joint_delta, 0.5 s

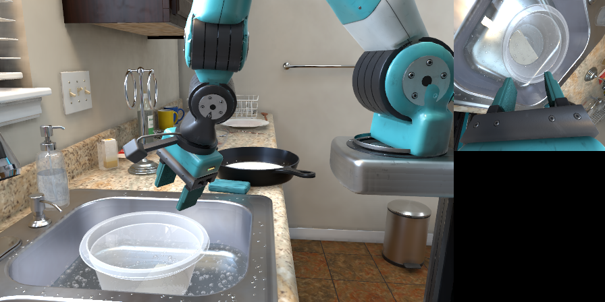R joints -10 32 145 20 -15 138, 572 -126 285, 38 -26 -89, 73 -51 46, 51. Torso joints 830. Camera 426 447 501, 10 -96 -24, -99 -10 0

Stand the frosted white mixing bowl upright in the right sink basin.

done
